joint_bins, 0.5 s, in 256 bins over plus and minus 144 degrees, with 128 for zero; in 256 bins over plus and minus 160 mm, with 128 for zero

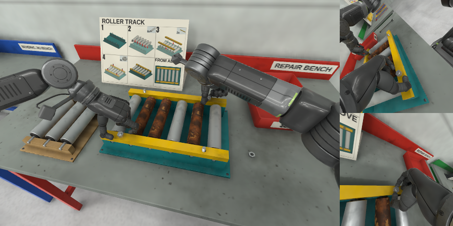R joints 95 7 -79 73 45 -100 89, 635 -21 67, 0 0 -100, 86 -51 0, 10, tips 17 26 106, 19 58 108, 7 44 74, -10 40 66, -21 39 60. L joints 107 70 -95 110 121 -65 -52, 432 238 68, 1 -1 -100, -6 100 -1, 21, tips 41 -25 107, 15 -77 111, 7 -44 63, -10 -42 56, -22 -41 51. Torso joints 182. Base. Camera 167 20 457, 68 16 -71, 20 -98 -3

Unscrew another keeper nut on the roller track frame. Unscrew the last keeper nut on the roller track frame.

128 129 128 129 128 129 127 0 129 133 127 129 123 127 128 128 124 128 128 123 129 129 124 128 129 128 129 127 129 130 15 128 128 128 128 128 128 128 128 128 128 128 128 128 128 128 128 128 128 128
